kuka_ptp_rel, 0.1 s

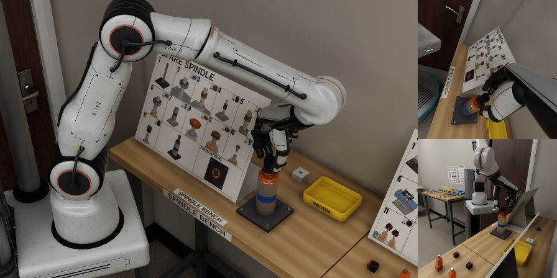R joints 17 16 102 7 97 -153, 519 -11 184, -1 4 -100, -7 100 4, 40, tips 22 36 176, 34 97 178, 9 97 178, -14 58 93, -31 56 83. Torso joints 579. Base. Camera 23 -1036 1078, 25 76 -60, 95 -31 1

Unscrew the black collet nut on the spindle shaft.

PTP_REL {A1 0.42, A2 -1.44, A3 1.77, A4 2.45, A5 -2.97, A6 3.70}
GRIP(40.4)
